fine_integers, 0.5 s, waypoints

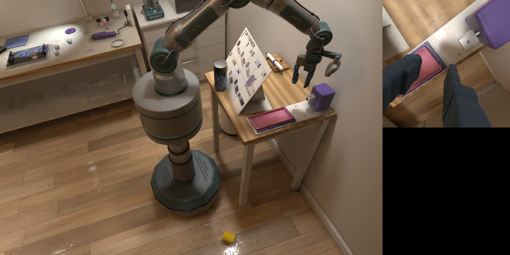R 604 -284 1040, 0 0 -100, 56 -83 0, 36. Base. Camera -141 -995 1843, 16 64 -75, 93 -34 -10
60428,-28361,103986,29999,9264,-84,3600,0,0,0

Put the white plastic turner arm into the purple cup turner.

62683,-25054,103986,26021,17558,-22,3600,10,19,2
